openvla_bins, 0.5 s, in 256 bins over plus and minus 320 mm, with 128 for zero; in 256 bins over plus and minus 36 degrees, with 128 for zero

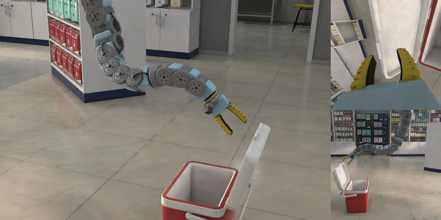R 283 65 1623, 68 73 3, -70 64 32, 58. Base. Camera 1166, 2 -94 -33

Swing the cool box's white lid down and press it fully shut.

145 130 128 144 151 134 158 128 128 128
